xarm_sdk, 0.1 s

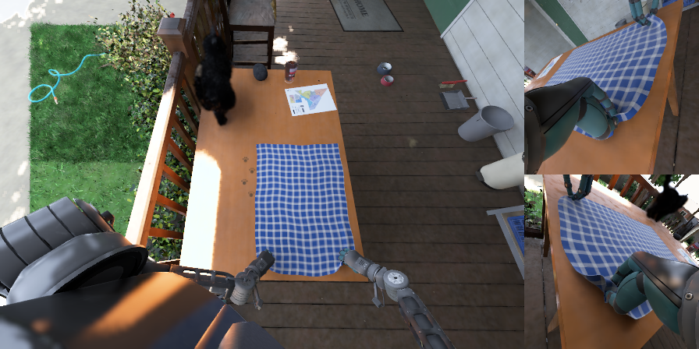R 384 -288 13, 0 1 -100, 11 99 1, 0, tips 17 44 119, 20 58 123, 4 55 124, -13 56 122. L 168 -16 13, 1 0 -100, -99 12 -1, 0, tips 18 -44 119, 21 -58 123, 3 -53 123, -12 -56 122. Base. Camera 204 34 926, 29 22 -93, 61 -79 0
right.set_servo_cartesian([384.4, -288.1, 12.8, 179.2, 0.1, 173.6])
right.set_gripper_position(0)
right.move_thumb(17.0, 44.4, 118.5)
right.move_index(20.0, 57.6, 123.2)
right.move_middle(4.0, 54.7, 123.6)
right.move_ring(-12.5, 55.8, 122.1)
left.set_servo_cartesian([167.6, -16.5, 13.1, -179.5, 0.1, -96.9])
left.set_gripper_position(0)
left.move_thumb(17.9, -43.7, 118.7)
left.move_index(21.2, -58.2, 123.4)
left.move_middle(3.4, -53.0, 123.5)
left.move_ring(-12.5, -55.8, 121.6)
base.move(0.0, 0.0, 0.0)

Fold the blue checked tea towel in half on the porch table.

right.set_servo_cartesian([383.2, -291.3, 9.2, 179.7, 0.1, 173.5])
right.move_thumb(20.1, 68.4, 106.0)
right.move_index(19.7, 36.1, 114.7)
right.move_middle(4.9, 41.5, 118.3)
right.move_ring(-12.5, 52.3, 121.9)
left.set_servo_cartesian([164.2, -14.5, 8.5, -180.0, 0.4, -96.8])
left.move_thumb(20.1, -66.7, 106.5)
left.move_index(19.6, -35.7, 114.4)
left.move_middle(4.8, -40.4, 118.8)
left.move_ring(-12.5, -50.3, 121.6)
base.move(-0.1, 0.0, 0.0)
